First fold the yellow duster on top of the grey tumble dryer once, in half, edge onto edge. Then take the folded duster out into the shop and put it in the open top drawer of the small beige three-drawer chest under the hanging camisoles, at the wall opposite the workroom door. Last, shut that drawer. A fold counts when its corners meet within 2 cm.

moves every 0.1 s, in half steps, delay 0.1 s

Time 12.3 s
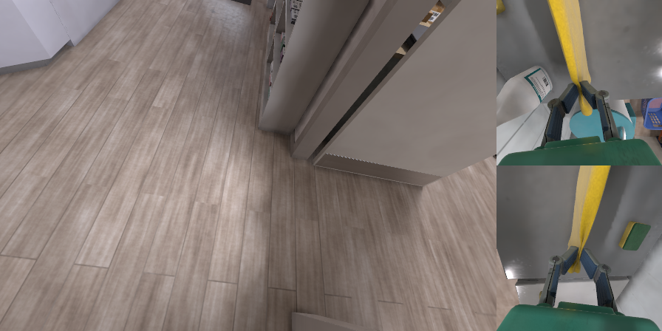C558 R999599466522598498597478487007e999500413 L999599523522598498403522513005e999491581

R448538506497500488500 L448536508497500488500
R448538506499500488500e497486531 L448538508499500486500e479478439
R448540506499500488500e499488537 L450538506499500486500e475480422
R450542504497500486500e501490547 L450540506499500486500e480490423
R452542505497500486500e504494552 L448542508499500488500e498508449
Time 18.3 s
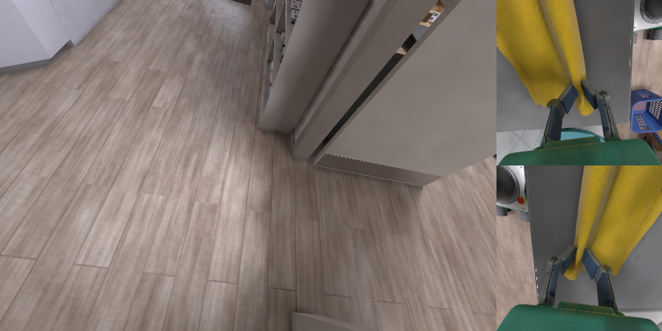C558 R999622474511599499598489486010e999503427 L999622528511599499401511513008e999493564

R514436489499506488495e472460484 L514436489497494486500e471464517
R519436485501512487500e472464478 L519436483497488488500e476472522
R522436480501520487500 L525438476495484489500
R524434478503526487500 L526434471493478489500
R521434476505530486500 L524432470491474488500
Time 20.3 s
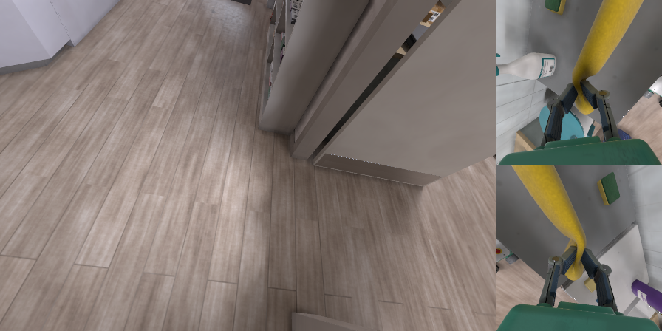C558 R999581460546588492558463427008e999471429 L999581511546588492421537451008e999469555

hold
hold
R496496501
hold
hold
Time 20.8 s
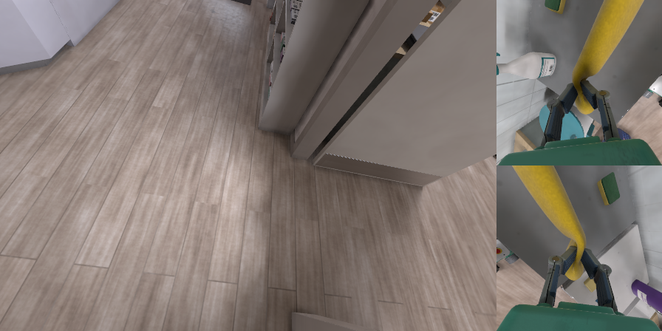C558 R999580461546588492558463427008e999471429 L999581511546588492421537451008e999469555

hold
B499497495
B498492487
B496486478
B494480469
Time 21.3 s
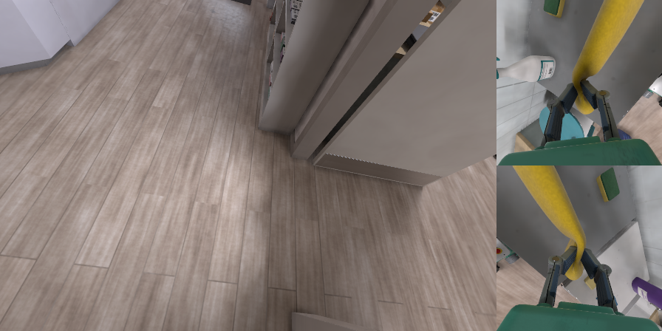C558 R999580457546588490556463426008e999471427 L999581508546588490420536453008e999469553

B492475459
B490470451
B488465443
B487461436
B485458430
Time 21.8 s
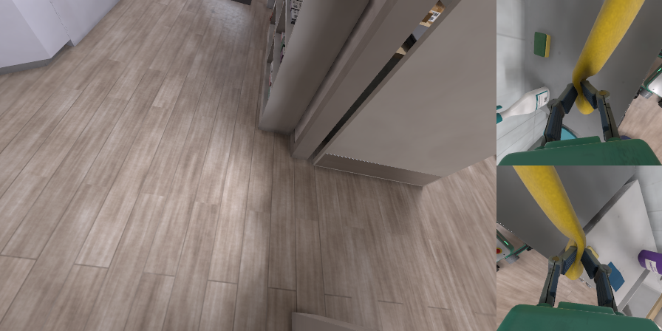C558 R999580421543588482541463416008e999471405 L999581469543588482412537469008e999469524

B484455425
B483453421
B482451417
L496496501502502500500 B481450415
B481449414
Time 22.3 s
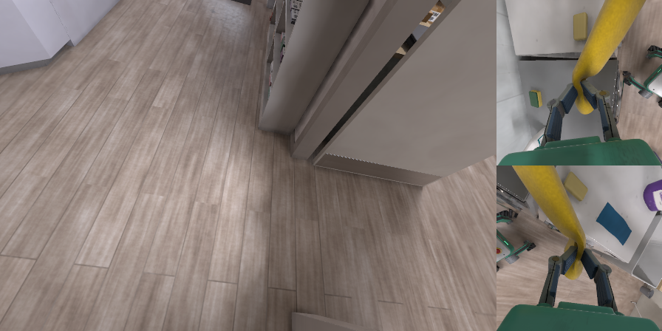C558 R999581382537588472518463409008e999471388 L999581423537588472407537492008e999469495

L494496501500502500500 B481449415
L497498503 B482449417
B482451418
B483454422
B484456426
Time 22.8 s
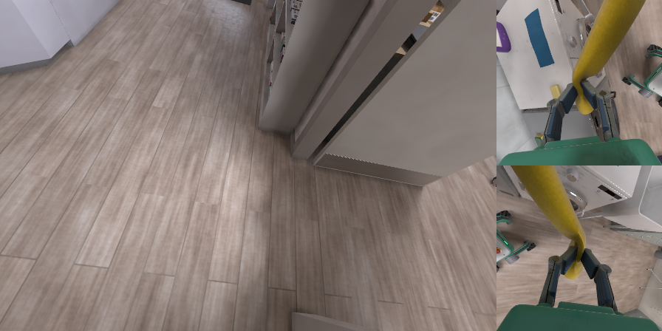C558 R999581350527588462490463408008e999471378 L999581380527589462409537521008e999469460

B486459432
B487463438
B489467446
B491472454
B493477462
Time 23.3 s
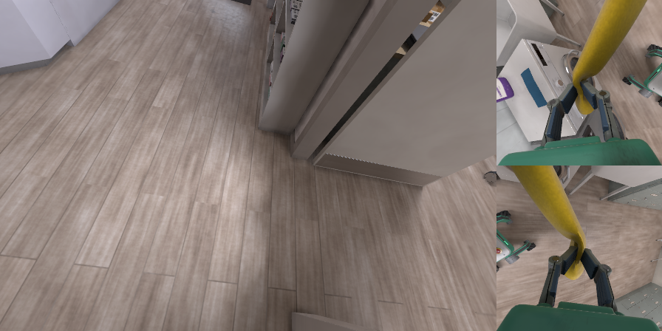C558 R999580337518588456468463413008e999471382 L999581356518588457417537542008e999469435

B494483471
B496488481
B498494491
B501498495
B503500493
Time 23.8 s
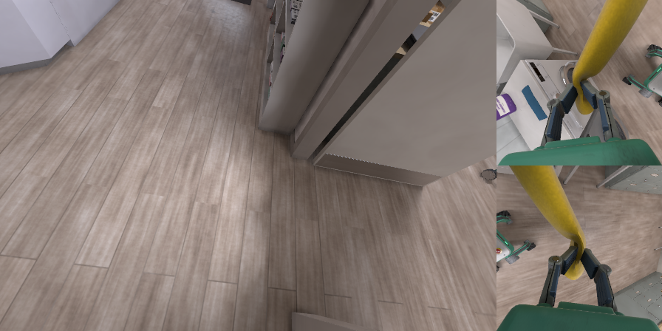C558 R999580336515588455463463415008e999471384 L999581352515588456420537547008e999469430

B506500487
B510499480
B513498472
R496498499 B516497465
B518497459
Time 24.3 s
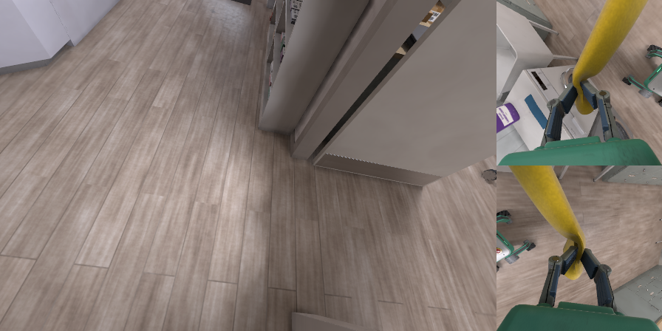C558 R999580330510588454456463418008e999471383 L999581342511588455424537554008e999469419

B521496453
B523496447
B526496441
B528496437
B530495432
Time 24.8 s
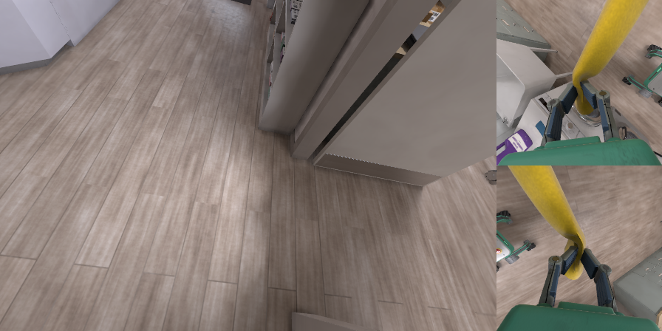C558 R999580321503588453442463427008e999471383 L999581324503588453434537566008e999469400

B532494427
B534493423
B535492420
B536492418
B537492415
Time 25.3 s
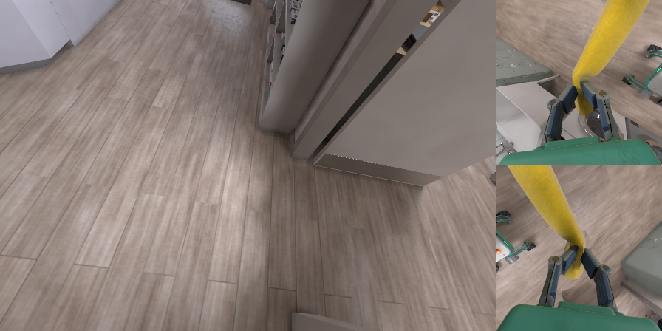C558 R999580313488588455423463448008e999471386 L999581300489589455457537583008e999469362

B538492413
B539492412
L499496502 B539492412
B539492411
B538492412
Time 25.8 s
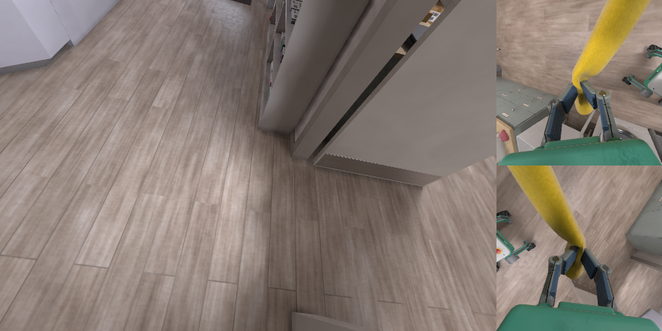C558 R999581317475588460411463474008e999471395 L999581289475589461485537592008e999469333

B538492412
B537492414
B537493416
B536493419
B535493421
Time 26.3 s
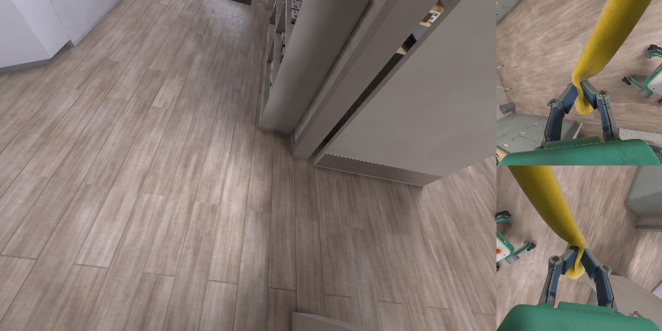C558 R999580331465588469407463500007e999471406 L999581293465589469511537592008e999469318

B532493425
B531494429
B529495435
B527495440
B524496445
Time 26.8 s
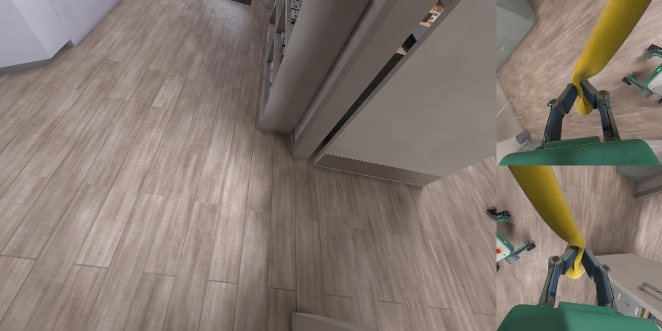C558 R999581354458588480411463526007e999471422 L999581308458589480536537586008e999469310

B522496450
B519497456
B516497462
B514498469
B511498476
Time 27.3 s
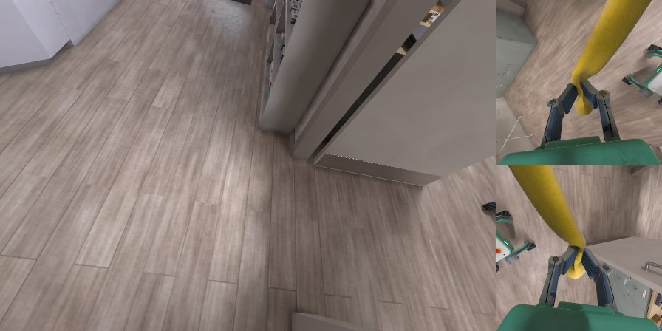C558 R999580370455588486416463539007e999471431 L999581321456588486549537579008e999469311

B507499483
B504499489
hold
hold
hold
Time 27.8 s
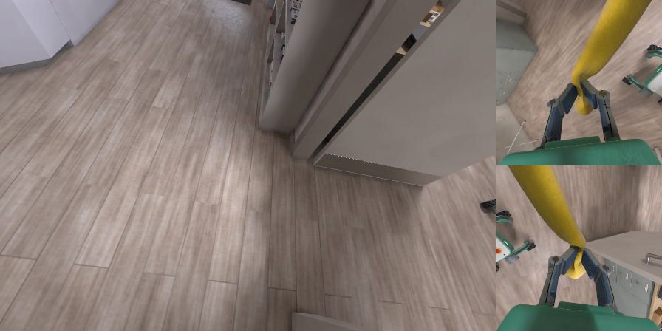C558 R999580374455588488417463542007e999471433 L999581325455588488551537578008e999469312

hold
hold
hold
B501500499
B505502498
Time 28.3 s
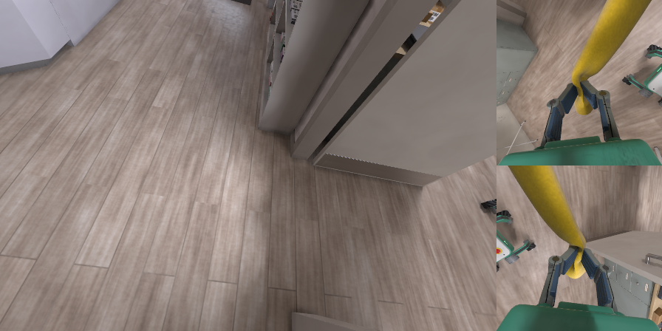C558 R999580374455588488417463542007e999471433 L999581324455588488551537578008e999469312

B511504496
B518507495
B524510493
B531512490
B537514488
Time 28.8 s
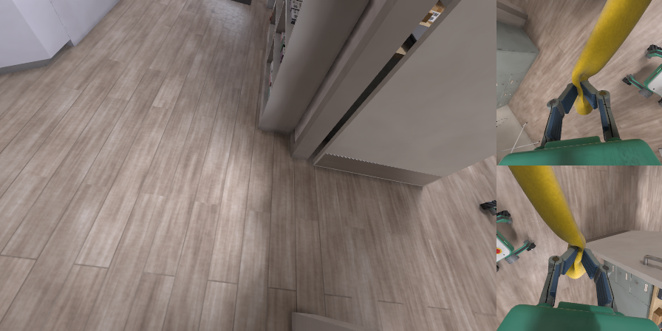C558 R999580371454588489418463544007e999471428 L999580321455588489553537576008e999469306

B542516487
B547518486
B552519484
B557520482
B560522481
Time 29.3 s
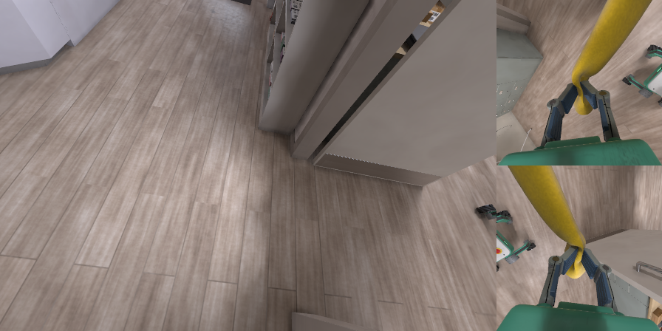C558 R999580363454588492421463548007e999471417 L999581312454588491557537573008e999469293

B564524480
B566525479
B568525479
B570526478
B572526478
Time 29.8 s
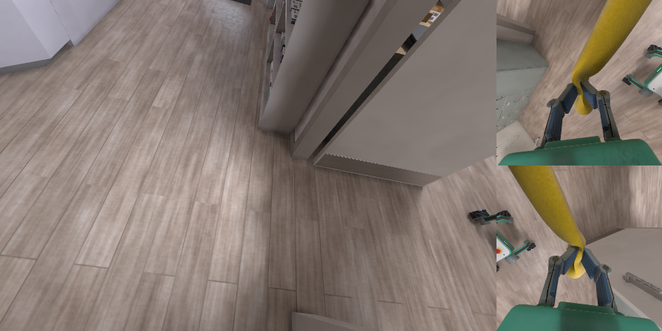C558 R999580354453588495424463553007e999471406 L999581303454588495562537569008e999469281

B573526477
B571526477
B570526478
B570526479
B568525479
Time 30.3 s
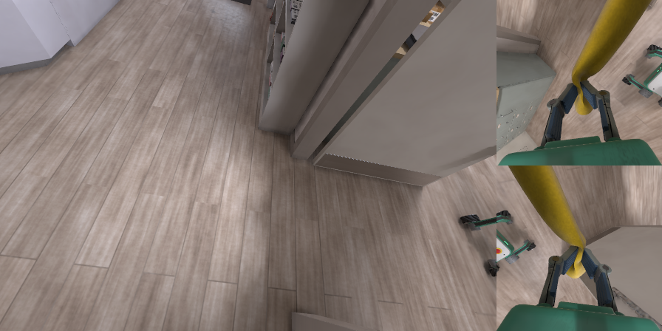C558 R971580347453588499429463559007e999471394 L972581295453588498567537564008e999469267

B565524479
B561523480
B559522482
B555520483
B549518485
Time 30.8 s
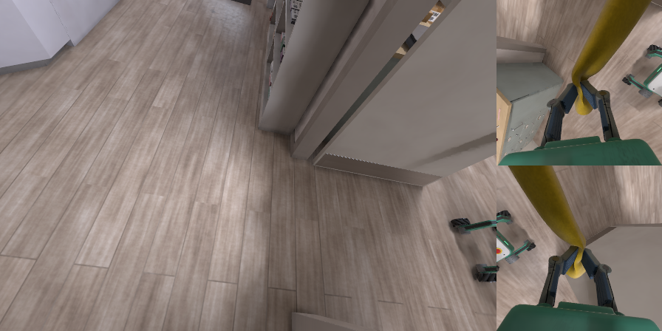C558 R938580342453588502433463565007e999471383 L935581290453588502572537559008e999469256

B544517486
B539515488
B534512489
B528510491
B521508493
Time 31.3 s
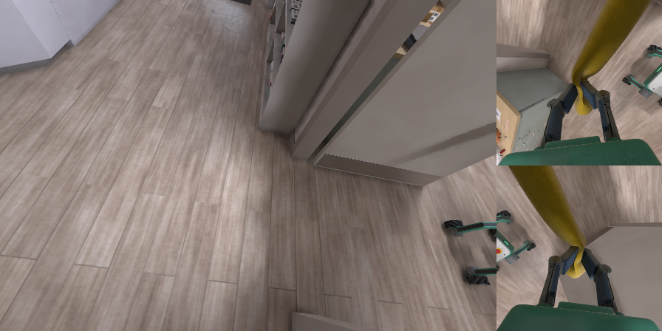C558 R920580341453588504436463567007e990471379 L916581289454588504575537556008e987469252

B515506496
B508503498
B503501499
B503500500
B507500500
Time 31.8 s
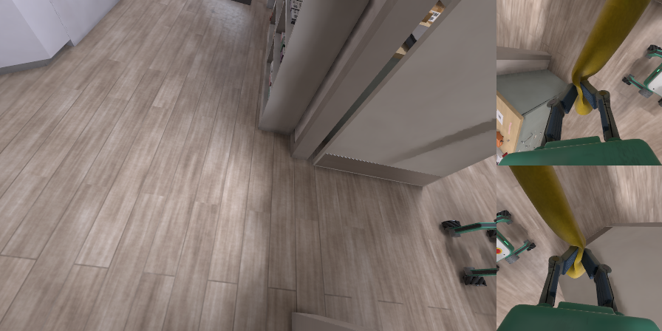C558 R915580340453588505437463568007e984471378 L910581289454588505575537555008e979469251

B513500500
B517500500
B522501500
B526501500
B531500500
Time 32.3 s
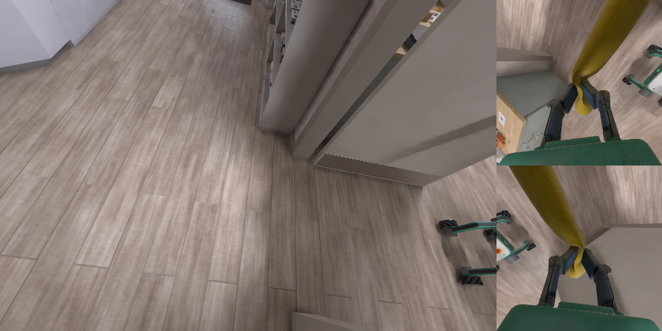C558 R907580342453588505437463568007e977471379 L902581290454588504575537555008e971469252

B535500500
B540500500
B543501500
B547500500
B551501500
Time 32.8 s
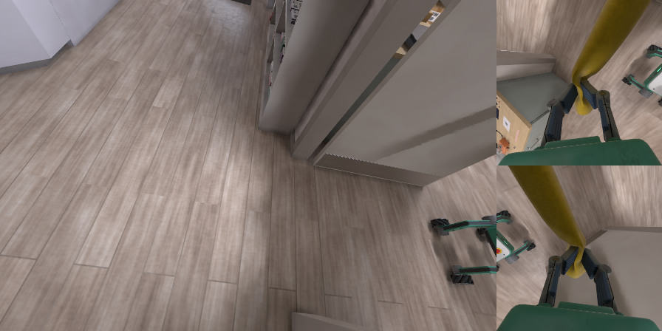C558 R885580343453588505437463568007e953471381 L880581292454588504575537555008e948469254

B554501500
B557501499
B560500499
B564500500
B567501500
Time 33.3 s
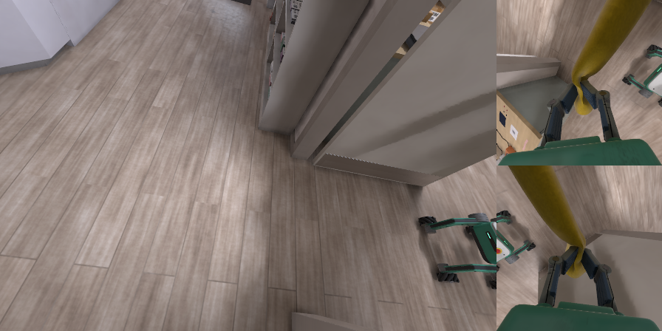C558 R858580346453588505437463568007e930471383 L853581295454588504575537555008e924469256

B569501500
B571501500
B573501500
B575501500
B576501500
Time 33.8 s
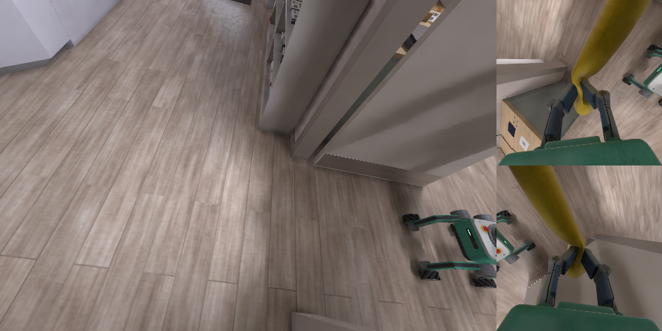C558 R821580349453588505437463568007e894471386 L816581298454588504575537555008e888469259

B577501500
B578501500
B579501500
B579501500
B580501499
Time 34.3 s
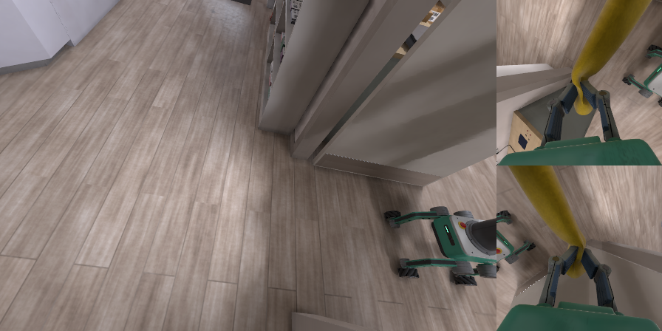C558 R781580353453588505437463568007e854471389 L776581301454588504575537555008e848469262

B580500499
B578501500
B578501500
B577501500
B576501500
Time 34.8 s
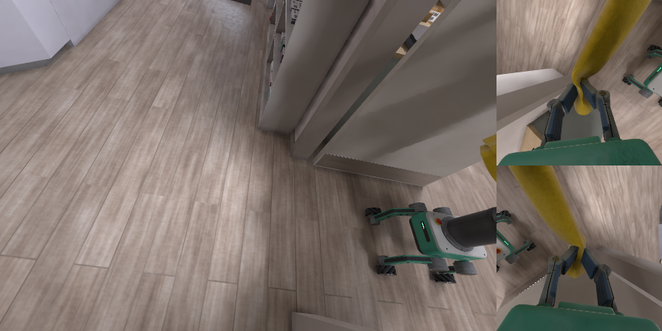C558 R740580356453588505437463568007e813471393 L735581305454588504575537555008e807469266

B574501500
B572501500
B570500500
B568501500
B565501500
